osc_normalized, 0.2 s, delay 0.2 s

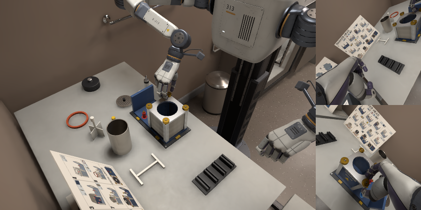R 413 -98 1036, 0 -1 -100, 99 17 0, 36, tips 15 21 124, 24 73 125, 6 73 125, -10 41 66, -22 39 60. L 433 354 1098, 0 0 -100, -88 48 0, 20, tips 17 -23 106, 17 -72 108, 6 -44 74, -10 -40 66, -22 -39 59. Base. Camera 907 404 1678, -46 -53 -71, -73 68 -3

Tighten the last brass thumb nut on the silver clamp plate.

[0.000, 0.000, 0.000, 0.000, 0.000, 0.000, 0.24, 0.000, 0.000, 0.000, 0.000, 0.000, 0.000, 0.000, 0.000, 0.000, 0.000, 0.000, 0.000, 0.000, 0.000, 0.000, 0.000, 0.000, 0.000, 0.000, 0.000, 0.000, 0.59, 0.000, 0.000, 0.000, 0.000, 0.000, 0.000, 0.000, 0.000, 0.000, 0.000, 0.000, 0.000, 0.000, 0.000, 0.000, 0.000, 0.000, 0.000]
